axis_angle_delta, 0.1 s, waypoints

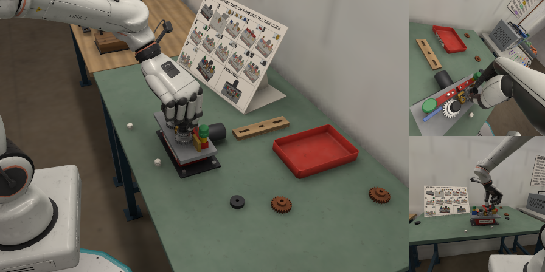R 485 134 128, 1 1 -100, 63 -78 0, 8, tips 23 47 177, 22 88 178, 9 64 89, -14 60 79, -31 60 72. Base. Camera 358 -676 755, 17 75 -64, 98 -22 0

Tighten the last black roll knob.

position: -0.1 0.0 -0.1; rotation: -0.03 0.06 -1.00 11.0; gripper: 0.0; thumb: -0.1 0.9 -0.2; index: 0.2 -1.1 -0.3; middle: 0.0 0.0 0.0; ring: 0.0 0.0 0.0; little: 0.1 -0.1 0.1
base: 0.0 0.0 0.0
